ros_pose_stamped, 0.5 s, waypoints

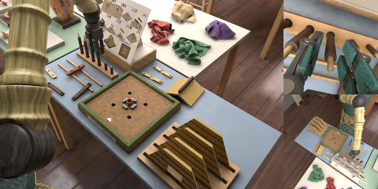R 838 -86 89, 0 0 -100, -50 -86 0, 36. Base. Camera -172 -583 877, 68 16 -72, 24 -97 0
pose: {position: {x: 0.8379, y: -0.0858, z: 0.0891}, orientation: {x: 0.965, y: -0.260, z: -0.001, w: 0.001}}
gripper: {position: 0.0361}
base: {forward: 0.0000, left: 0.0000, turn_left: 0.000}

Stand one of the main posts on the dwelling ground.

pose: {position: {x: 0.8384, y: -0.0859, z: 0.0882}, orientation: {x: 0.966, y: -0.260, z: 0.004, w: -0.001}}
gripper: {position: 0.0081}
base: {forward: -0.0001, left: 0.0000, turn_left: 0.000}
